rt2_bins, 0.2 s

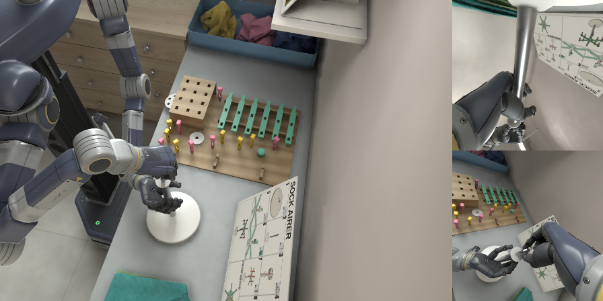R 387 -225 1115, -1 0 -100, 76 65 -1, 0, tips 11 36 124, 18 55 125, 7 44 74, -10 41 65, -22 40 59. L 415 -217 981, 74 13 66, -30 94 15, 29, tips 15 -25 124, 21 -69 125, 4 -69 125, -13 -69 122, -27 -72 109. Base. Camera 623 -575 1893, -10 50 -86, 97 25 3

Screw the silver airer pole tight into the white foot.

0 128 128 128 128 128 128 255 125 116 131 126 139 131 128 128 128 128 128 128 128 128 128 128 128 128 128 128 128 177 128 128 128 128 128 128 128 128 128 128 128 128 128 128 128 128 128 128
